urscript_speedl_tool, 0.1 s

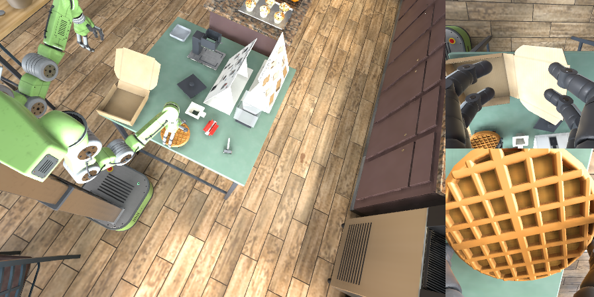R -153 1264 596, -1 100 0, -43 0 -90, 126, tips 19 -88 136, 18 90 136, -18 89 137, -18 -90 136. L -578 987 972, 4 100 9, 44 -10 89, 65, tips 18 41 146, 18 -40 146, -18 -40 146, -18 40 146. Base. Camera 2064, 10 92 37, 99 -11 0

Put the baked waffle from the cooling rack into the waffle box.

speedl(in_tool([0.005, 0.003, -0.035, 0.00, 0.00, 0.00]), a=5) # right
rq_move(0) # right
set_thumb([0.000, 0.000, 0.000]) # right
set_index([0.000, 0.000, 0.000]) # right
set_middle([0.000, 0.000, 0.000]) # right
set_ring([0.000, 0.000, 0.000]) # right
speedl(in_tool([0.000, 0.000, 0.000, 0.00, 0.00, 0.00]), a=5) # left
rq_move(123) # left
set_thumb([0.000, 0.000, 0.000]) # left
set_index([0.000, 0.000, 0.000]) # left
set_middle([0.000, 0.000, 0.000]) # left
set_ring([0.000, 0.000, 0.000]) # left
set_base([0.000, 0.000, 0.00])
